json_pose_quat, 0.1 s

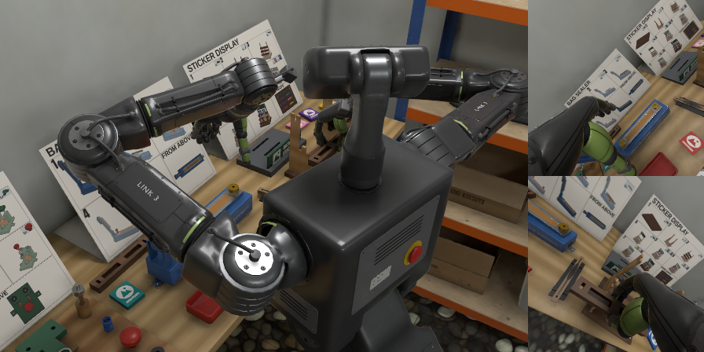R 377 -356 144, -10 -2 -100, 98 20 -10, 24, tips 14 29 124, 23 68 125, 6 68 125, -10 43 56, -22 42 51. L 360 -4 305, 0 0 -100, -100 0 0, 96, tips 15 12 123, 21 -106 124, 4 -106 125, -13 -107 122, -28 -104 102. Base. Camera -399 578 946, 59 -53 -60, -67 -74 0
{"right": {"position": [0.377, -0.356, 0.144], "rotation": [0.032, -0.632, -0.773, 0.038], "gripper": 0.024, "thumb": [0.014, 0.029, 0.124], "index": [0.023, 0.068, 0.125], "middle": [0.006, 0.068, 0.125], "ring": [-0.010, 0.043, 0.056], "little": [-0.022, 0.042, 0.051]}, "left": {"position": [0.360, -0.004, 0.305], "rotation": [0.000, 0.707, -0.707, -0.001], "gripper": 0.096, "thumb": [0.015, 0.012, 0.123], "index": [0.021, -0.106, 0.124], "middle": [0.004, -0.106, 0.125], "ring": [-0.013, -0.107, 0.122], "little": [-0.028, -0.104, 0.102]}, "base": [0.000, 0.000, 0.000]}

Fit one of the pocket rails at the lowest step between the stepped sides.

{"right": {"position": [0.384, -0.395, 0.112], "rotation": [0.029, -0.639, -0.768, 0.032], "gripper": 0.009, "thumb": [0.018, 0.063, 0.109], "index": [0.021, 0.049, 0.119], "middle": [0.005, 0.049, 0.117], "ring": [-0.011, 0.043, 0.056], "little": [-0.021, 0.041, 0.052]}, "left": {"position": [0.360, -0.004, 0.304]}}
